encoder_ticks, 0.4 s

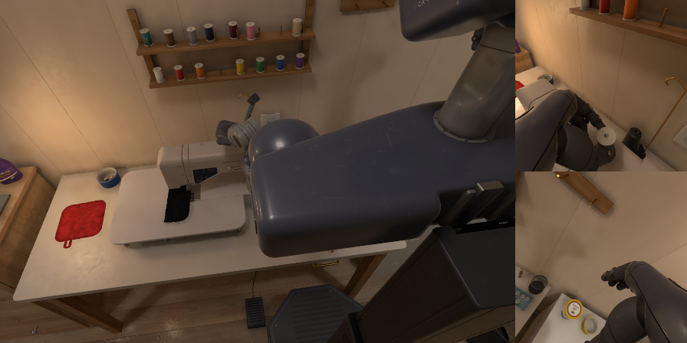R joints 53 86 -30 90 62 -115 16, 489 -347 1378, 0 0 -100, 100 0 0, 96, tips 15 -12 123, 21 106 124, 4 106 125, -13 107 122, -28 104 102. L joints -55 24 77 115 -15 -68 39, 520 279 1093, 53 -31 -79, -51 -86 -1, 11, tips 16 -29 124, 15 -64 125, 7 -45 63, -10 -43 56, -22 -42 51. Torso joints 746. Base. Camera -203 277 1749, 64 -5 -77, -13 -99 -4
2647,3022,1706,3074,2755,737,2234,96,15,-12,123,21,106,124,4,106,125,-13,107,122,-28,104,102,1419,2316,2923,3357,1879,1277,2497,11,16,-29,124,15,-64,125,7,-45,63,-10,-43,56,-22,-42,51,746,0,0,2048

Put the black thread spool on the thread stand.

2648,3022,1707,3075,2755,736,2235,96,15,-12,123,21,106,124,4,106,125,-13,107,122,-28,104,102,1412,2309,2929,3356,1883,1281,2502,0,18,-57,114,20,-37,114,7,-45,63,-11,-43,56,-22,-42,52,746,0,0,2048
